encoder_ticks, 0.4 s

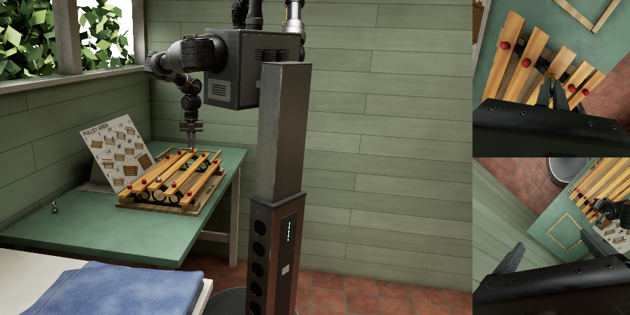R joints -21 146 38 117 -63 45 159, 429 -318 562, 0 0 -100, 0 100 0, 110. L joints 82 -10 -115 76 -65 -2 -41, 466 -44 136, 0 0 -100, -62 -78 0, 8. Torso joints 936. Base. Camera -946 1123 642, 66 -69 -30, -72 -69 3
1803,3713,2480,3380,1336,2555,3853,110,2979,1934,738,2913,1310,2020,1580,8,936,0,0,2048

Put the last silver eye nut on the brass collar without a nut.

1804,3713,2481,3381,1336,2555,3853,110,2980,1934,736,2914,1312,2022,1571,36,936,0,0,2048
